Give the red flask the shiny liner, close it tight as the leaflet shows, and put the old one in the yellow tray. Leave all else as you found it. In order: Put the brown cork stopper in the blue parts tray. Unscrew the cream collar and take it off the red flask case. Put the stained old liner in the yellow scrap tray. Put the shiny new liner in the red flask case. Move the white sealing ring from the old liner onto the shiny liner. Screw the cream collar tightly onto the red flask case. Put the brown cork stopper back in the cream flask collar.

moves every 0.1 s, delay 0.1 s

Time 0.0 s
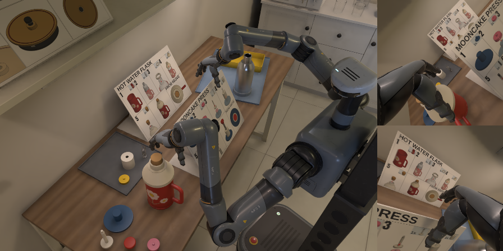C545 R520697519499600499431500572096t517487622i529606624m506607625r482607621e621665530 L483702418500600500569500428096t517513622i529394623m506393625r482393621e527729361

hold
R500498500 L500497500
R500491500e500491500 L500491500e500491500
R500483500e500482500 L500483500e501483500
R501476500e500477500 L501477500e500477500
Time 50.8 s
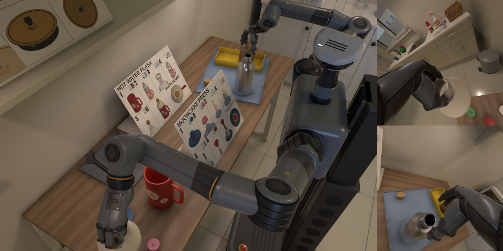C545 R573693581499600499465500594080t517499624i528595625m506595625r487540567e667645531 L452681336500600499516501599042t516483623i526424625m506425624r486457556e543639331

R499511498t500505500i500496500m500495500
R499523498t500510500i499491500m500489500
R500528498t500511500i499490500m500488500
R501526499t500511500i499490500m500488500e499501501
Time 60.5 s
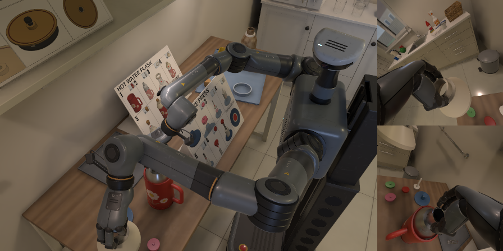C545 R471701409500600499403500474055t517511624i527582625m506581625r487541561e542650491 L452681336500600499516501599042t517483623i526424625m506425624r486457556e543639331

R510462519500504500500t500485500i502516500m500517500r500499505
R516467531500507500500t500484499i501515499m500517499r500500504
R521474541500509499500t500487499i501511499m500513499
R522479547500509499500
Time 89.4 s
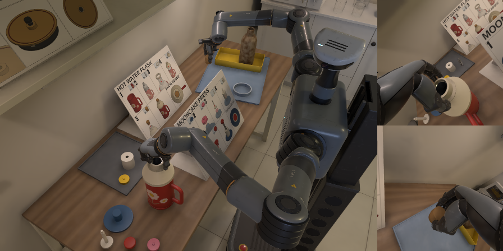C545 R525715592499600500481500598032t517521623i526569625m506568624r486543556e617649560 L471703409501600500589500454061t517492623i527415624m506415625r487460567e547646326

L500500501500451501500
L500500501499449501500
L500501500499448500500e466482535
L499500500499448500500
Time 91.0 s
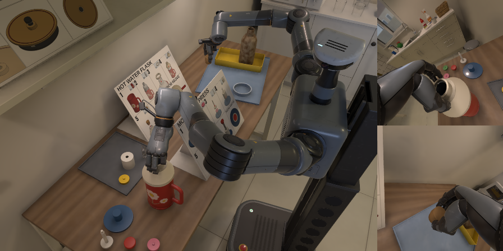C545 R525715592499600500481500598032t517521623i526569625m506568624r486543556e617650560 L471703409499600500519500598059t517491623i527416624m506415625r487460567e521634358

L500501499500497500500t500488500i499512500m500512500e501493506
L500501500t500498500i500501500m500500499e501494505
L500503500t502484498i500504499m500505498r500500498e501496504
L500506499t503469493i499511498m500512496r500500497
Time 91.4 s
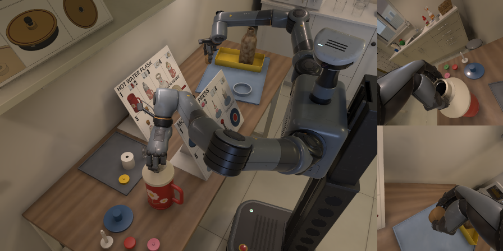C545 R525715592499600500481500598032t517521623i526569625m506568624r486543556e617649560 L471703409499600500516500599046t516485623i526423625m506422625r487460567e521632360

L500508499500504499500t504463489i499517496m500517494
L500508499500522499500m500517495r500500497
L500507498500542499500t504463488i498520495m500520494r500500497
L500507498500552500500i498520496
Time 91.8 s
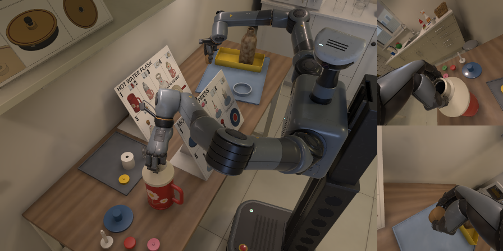C545 R525715593499600499481500598032t517521623i526569625m506568624r486543556e617650560 L471704409499600500537500593042t517482623i526424624m506423624r487459563e524633354

L499507498500554500500r500500497
L499507499500554499500
L499507499499554499500
L499507498500554500500t504462488r500499498
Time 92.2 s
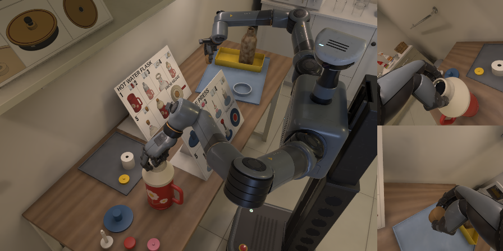C545 R525715592499600500481500598032t517521623i526569625m506568624r486543556e617650560 L471704409500600500592500539042t516483623i526424624m506423624r487459560e536640336

L500507498500553500500
L499507498500551500500
L499507498500549500500m500519495r500499498
L499507498500545500500
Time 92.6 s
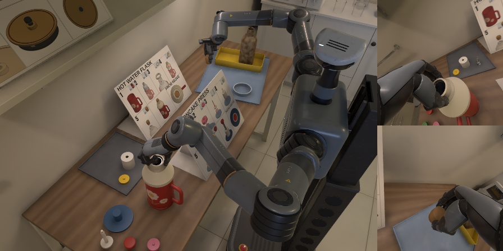C545 R525715592499600500481500598032t517521623i526569625m506568624r486543556e617650560 L471704410500600500593500463042t516483623i526425624m506424624r487458558e547645326

L498508498500542499500
Rt502520495m500493498 L498508498500540499500e495493505
L498508498500540499500
L498508498500541499500
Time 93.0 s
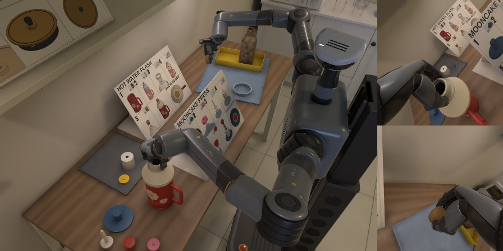C545 R525715592499600500481500598032t517521623i526569625m506569624r486543556e617649560 L471704410499600500554500416042t517483623i526425624m506424624r486458556e546643327

L498508498500544499500e475498516
L498508499500549499500e468501522
L498508500500553499500
L498507500500554499500
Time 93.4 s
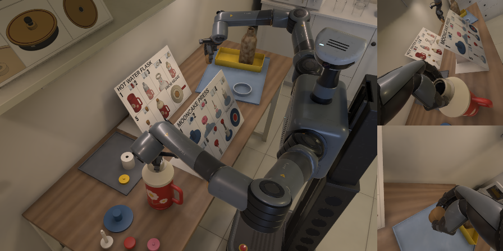C545 R525715592499600500481500598032t516521623i526569625m506569624r486543556e617649560 L472704409499600500489500401042t517483623i526425624m506424624r486458556e534642336

L498507500500554499500
L498507501499554499500e466505539
L498507501499554499500e470505540
R499501501 L499507502499555500500e475506538
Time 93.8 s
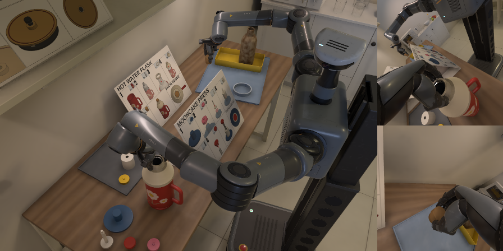C545 R525715592499600500481500598032t516521623i526569625m506569624r486543556e617649560 L472704409500600501421500438042t517483623i526425624m506424624r486458556e520644351

L499507502499545500500e483506529
L499507502499523499500e491504516
L499507500
hold
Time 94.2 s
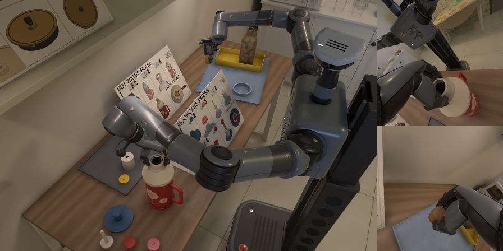C545 R525715593499600500481500598032t516521623i526569625m506569624r486543556e617649560 L472704409500600500401500484042t517483623i526425624m506424624r486458556e515645359

hold
hold
hold
L500505501t501478495i499511498m500511497
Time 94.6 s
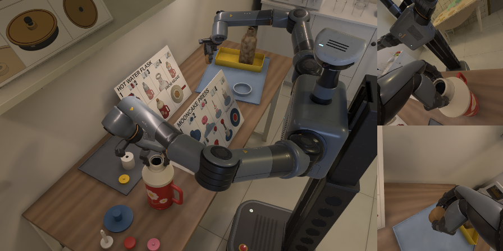C545 R525715592499600500481500598032t516521623i526569625m506569624r486543556e617649560 L472704409500600500401500484042t517483623i526425624m506424624r486458556e515645359

L500503501t500498500i500501500m500501500
L500501501t500501500i500499500m500499500
L500500501500498500500t500501500i500498500m500498500
L500499501500494500500t500501500i500498500m500498500
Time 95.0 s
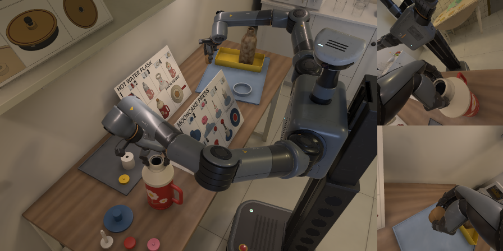C545 R525715592499600500481500598032t516521623i526569625m506569624r486543556e617649560 L472704409501600500401501484046t517485623i526423624m506422624r486458556e516645358

L500498500500488500500t500502500i500498500m500498500
R500500499 L500498500500472500500t500508500i501492500m500493500r500501503
L500499500500456500500i501490500r500501505e518494472
L500500499500449500500t500504500i501493500m500496500r500501505
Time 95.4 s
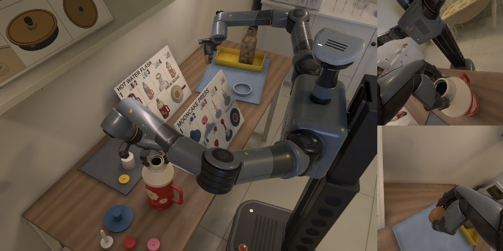C545 R525715593499600500481500598032t516521623i526569625m506569624r486543556e617649560 L472704410501600500411500454056t517490624i527417624m506417624r487458558e519644352

L500500498501447500500i500499500r500501506
L501500499501447501500i500502500r500501505e534495463
L501499500500447501500r500501504
L501499500501448500500t500499500
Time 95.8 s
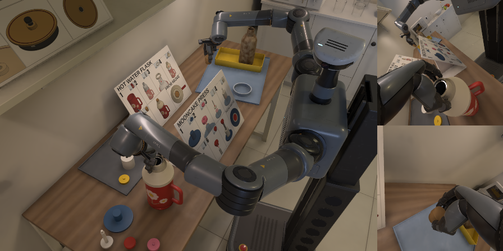C545 R524715592499600500481500598032t516521623i526569625m506569624r486543556e617650560 L471704409500600499470500405061t517492623i527414624m506415624r487460565e533642337

L500500499501449500500r500500501
L500500500501453501500
L501499501500457501500
L501500501500459501500
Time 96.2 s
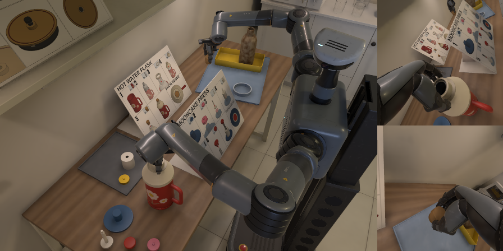C545 R525715592499600500481500598032t516521623i526569625m506569624r486543556e617650560 L471704409501600500541500409061t517492623i527414624m506415624r487460566e545644327

L500499501500459501500
L500499501501458501500
L500500501500455501500
L500500501500452501500e486494510
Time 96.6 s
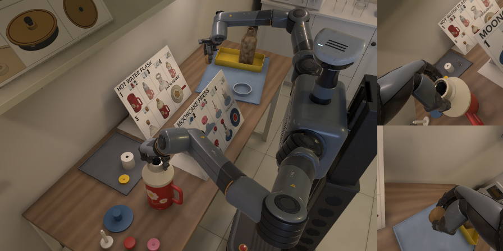C545 R525715592499600500481500598032t516521623i526569625m506569624r486543556e617650560 L471704409501600501587500450060t517492623i527414624m506415624r487460566e547646326

L500500501499449501500
L499500501499448501500
L499501500499447501500e466485533
L499500499499447501500
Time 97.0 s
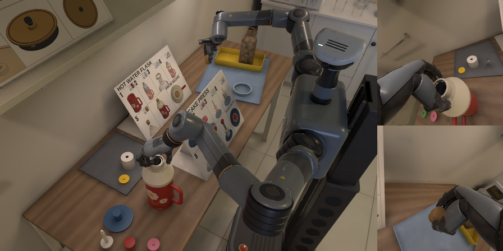C545 R525715592499600500481500598032t516521623i526569625m506569624r486543556e617650560 L470704409500600501597500524060t517492623i527414624m506415624r487460566e535641335

L500499500499447500500
L501499500499448499500e470488544
Rt503519496i499487496 L501499500498463499500
R500500500 L501499501498484500500
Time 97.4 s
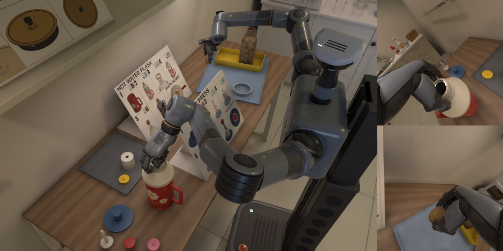C545 R525715592499600500481500598032t516521623i526569625m506569624r486543556e617649560 L470704409499600501554500584060t517492623i527414624m506415624r487460566e524636351

hold
hold
Rt503521495
hold
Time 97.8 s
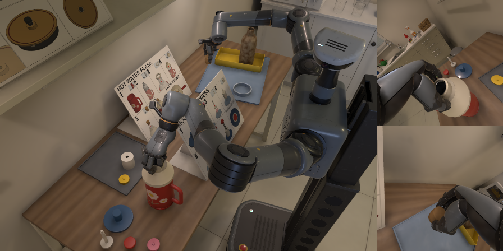C545 R525715592499600500481500598032t517520623i526569624m506568624r486543556e617649560 L471704409499600499548501588060t517492623i527414624m506415624r487460566e523636352

L499500500500499500500t500496500i500505500m500504500
L499500500500498500500t500490500i499510500m500509500
L500500499500498500500t500488500i499512500m500512500
L500500499500497500500t500489500i499511500m500511500
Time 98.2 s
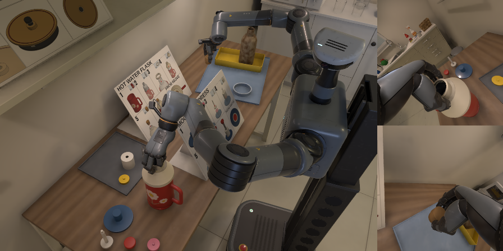C545 R524715592499600500481500598032t517520623i526569624m506568624r486543556e617649560 L470704409499600499547501588048t517486624i526421625m506421624r487460566e523636352

L500501500500497500500t500495500i500501500m500500499
L500502500t501479497i500506499m500505498r500500498
L500504500t503465491i499513497m500513496r500500497
L500507499t504462488i499517496m500516495
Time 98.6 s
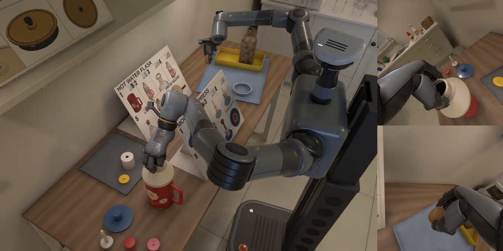C545 R525715592499600500481500598032t517520623i526569624m506568624r486543556e617649560 L470704409499600499544501590044t516484624i526423625m506423624r487460565e523636353

L500510498t504461487i498521495m500520494r500500497
L500513498500500499500r500500497
L500515498500506498500
L499516498500526498500r500500497
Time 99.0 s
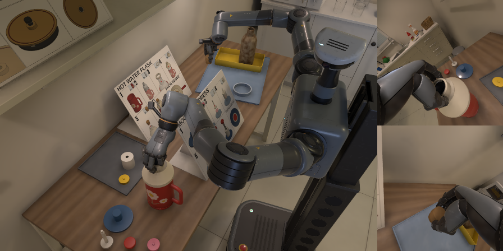C545 R525715592499600500481500598032t517520623i526569624m506568624r486543556e617649560 L470704409498600499545501589042t516482623i526424624m506423624r487460561e523637352

R498495499 L499516498500544498500e520508467
R497480498 L500515498500551498500e527511461
R496465498 L500515497500553498500r500499498e531515460
R496454499 L500516497500553499500
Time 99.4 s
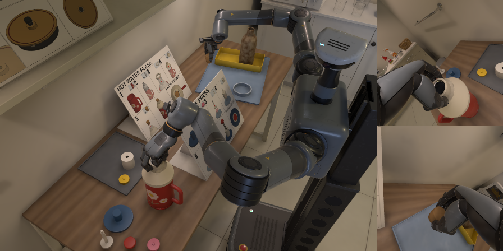C545 R525709592498600500481500598032t517520623i526569624m506568624r486543556e618648559 L470705410499600500589501546042t515483623i526425624m506423624r487460559e534640337

R496448499 L500515497500552499500
R496447496500499499500 L500515497499552498500r500499499
R494453488500496499500t502524494i499486496m500492498e501491497 L499515497499551498500
R492470474500491500500t502527492i499484495m500490497e503492497 L498515497500547499500
